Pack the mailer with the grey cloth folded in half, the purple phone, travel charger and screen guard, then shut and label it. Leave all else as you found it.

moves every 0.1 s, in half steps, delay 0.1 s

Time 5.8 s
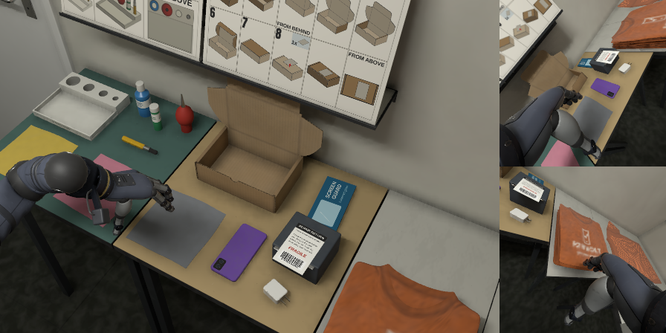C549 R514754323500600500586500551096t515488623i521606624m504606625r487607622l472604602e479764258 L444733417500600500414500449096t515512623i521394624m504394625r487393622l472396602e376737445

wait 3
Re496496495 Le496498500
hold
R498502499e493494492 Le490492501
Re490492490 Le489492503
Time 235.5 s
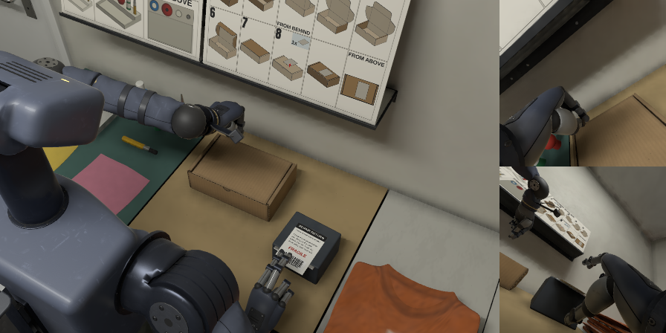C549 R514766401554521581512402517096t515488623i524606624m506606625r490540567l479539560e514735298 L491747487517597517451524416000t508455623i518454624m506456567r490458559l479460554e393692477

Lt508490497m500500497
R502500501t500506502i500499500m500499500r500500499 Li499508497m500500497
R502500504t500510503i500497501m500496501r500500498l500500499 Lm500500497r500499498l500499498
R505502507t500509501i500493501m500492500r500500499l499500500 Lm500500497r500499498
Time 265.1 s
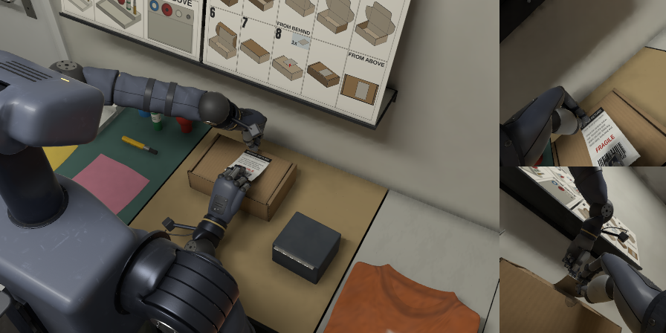C549 R491761467544532584515405528000t515541624i523553625m507552625r490543556l478542551e497754346 L501758487505600496435500424000t507455623i518454624m506457574r490459566l479461559e403692475

L499510502
L500510500
L500510500
L500510500
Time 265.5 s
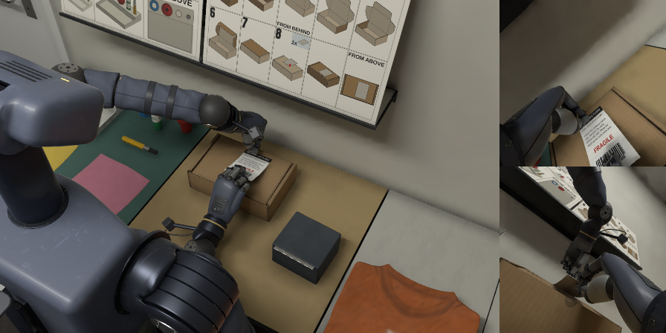C549 R491761467544532584515405528000t515541624i523553625m507552625r490543556l478542551e497754346 L501760487505600496435500424000t507455623i518454624m506457574r490459566l479461559e404694474

L500508500
L500508500
L500510500
L500512500
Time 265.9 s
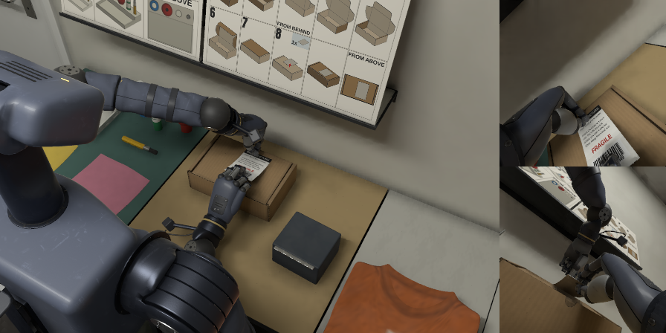C549 R491761467544532584515405528000t515541624i523553625m507552625r490543556l478542551e497754346 L501762487505600496435500424000t507455623i518454624m506457574r490459566l479461559e404695474

L500510500
L498510499
L498510499
L500510500
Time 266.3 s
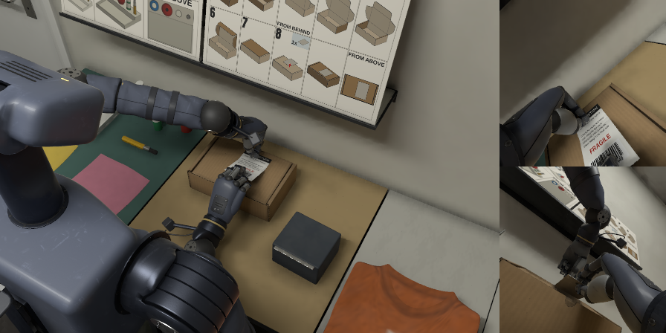C549 R491761467544532584515405528000t515541624i523553625m507552625r490543556l478542551e497754346 L501764487505600496435500424000t507454623i518454624m506457574r490459566l479461559e404696473

L500498500
hold
hold
hold
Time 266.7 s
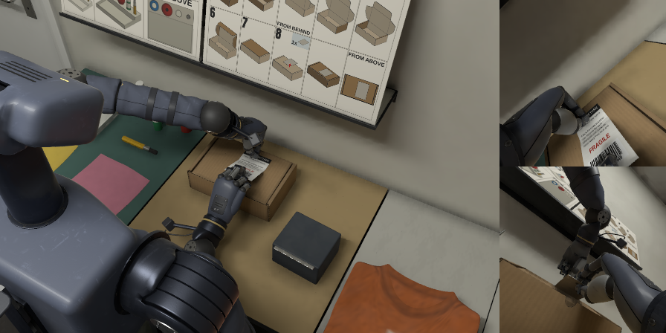C549 R491761467544532584515405528000t515541624i523553625m507552625r490543556l478542551e497754347 L501764487505600496435500424000t507455623i518454624m506457574r490459566l479461559e404697473

hold
hold
hold
hold
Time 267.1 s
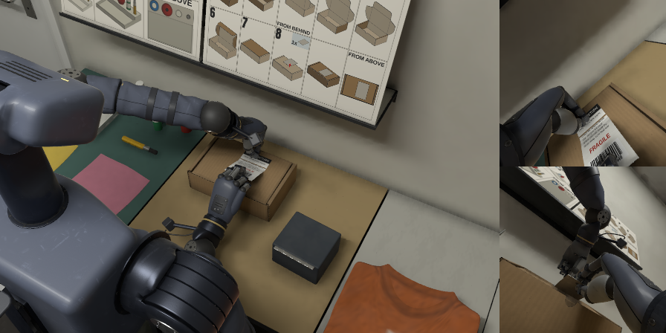C549 R491761467544532584515405529000t515541624i523553625m507552625r490543556l478542551e497754347 L501764487505600496435500424000t507455623i518454624m506457574r490459566l479461559e404697473

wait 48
R500498500t501505499i500497499m499497499
R498496499t500501500i500499500m500499500
R499492497t500499500i500501500m500501500
R499492495t500498500i500503500m500503500
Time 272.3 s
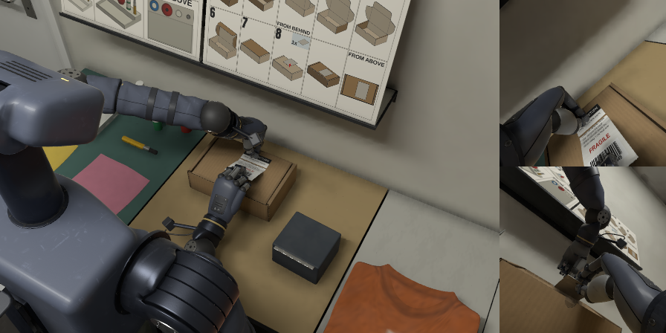C549 R491760467544532584515405529000t515540624i523553625m507553625r490543556l478542551e497754346 L501764487505600496435500424000t507455623i518454624m506457574r490459566l479461559e404697473

R497494494t500497500i500504500m500504500
R497498494t500495500i500506500m500506500r500499501l500500501
R496498491t500495499m500505500r500498504l501498503
R494496487t500496499l501497504
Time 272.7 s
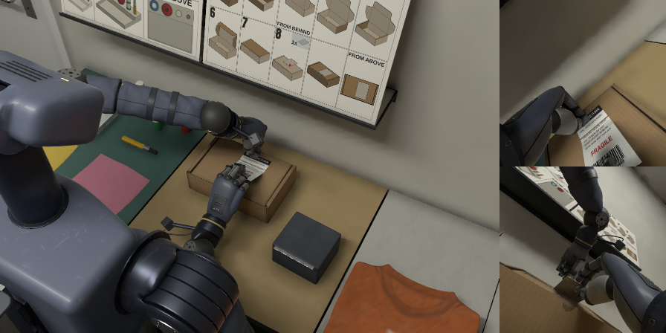C549 R491759466544532584515405529006t515536625i523557625m507557625r490543556l478542551e496754345 L501764487505600496435500424000t507455623i518454624m506457574r490459566l479461559e404697473

R489492482t500497499r500499506l500499503
R489490480t500498500r500499505l500499502
R488490477r500499504l500500502
R486490476t500496500i500505500m500504500
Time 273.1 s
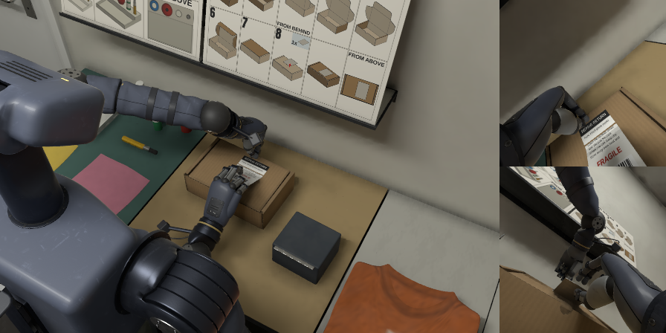C549 R489758463544532584515405529014t515531624i523560625m507560625r490541563l478540555e496754342 L501764487505600496435500424000t507455623i518454624m506457574r490459566l479461559e404696473

R486488471t500496500r500500502l500500502
R490484464t500495500i500506500m500505500
R496480454t500492500i500507500m500507500l500500502
R500476447t500494500i500505500m500505500e518492453
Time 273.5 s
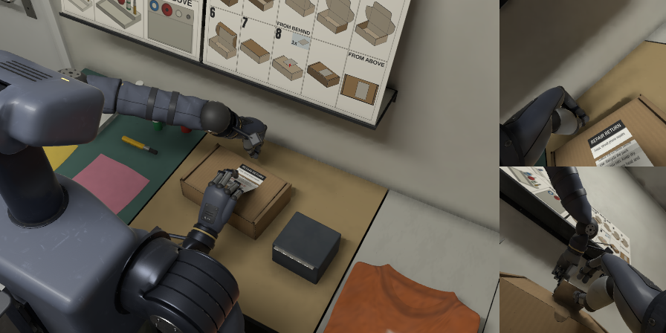C549 R486755456544532584515405529024t515525624i523565625m507564625r490540565l478539558e495754336 L501764487505600496435500424000t507455623i518454624m506457574r490459566l479461559e404697473

R505478443t500487499i500511500m500511500
R507484444t500494499i500505500m500505500l501499501
R510486446t500488499i500510500m500511500
R512488447t500493499i500505500m500505500
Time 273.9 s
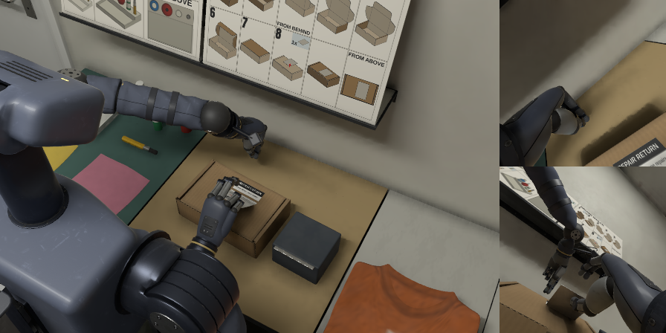C549 R487751444544533584515405529047t516513624i523575625m507575625r490540566l478539559e499752325 L501764487505600496435500424000t507455623i518454624m506457574r490459566l479461559e404697473

R515490446t500486499i500512500m500512500
R517492450t499492500i500506500m500506500
R516494461t499487499i500512500m500512500
R513498470t499483498i500517500m500517500
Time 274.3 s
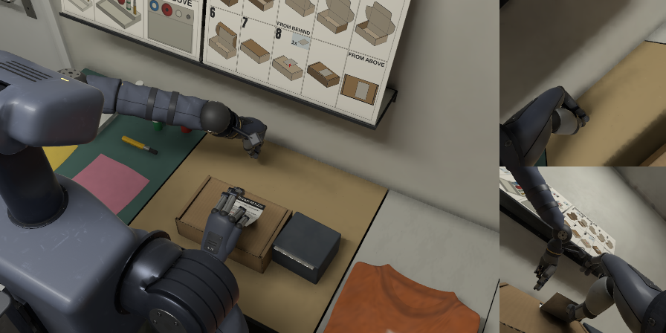C549 R491748433544532584515405529071t517499623i523586625m507586625r490540566l479539560e504748314 L501764487505600496435500424000t507455623i518454624m506457574r490459566l479461559e404697473

R506500485t499481496i500518499m500518500
Rt500488496
hold
Rt500499499
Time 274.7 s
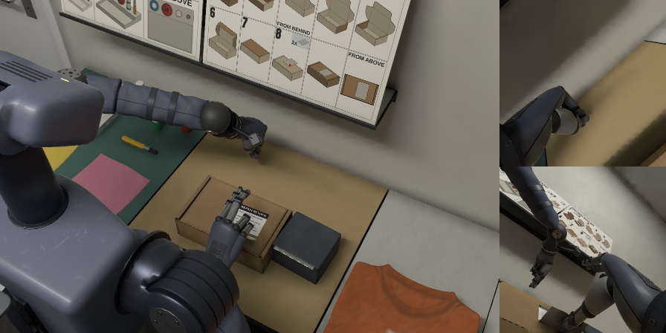C549 R492748429544532584515405528096t515480620i523605625m507605626r490540566l479539560e506746311 L501764487505600496435500424000t507455623i518454624m506457574r490459566l479461559e404697473

Rt501502501
Rt503505502
Rt503507503
Rt502509503
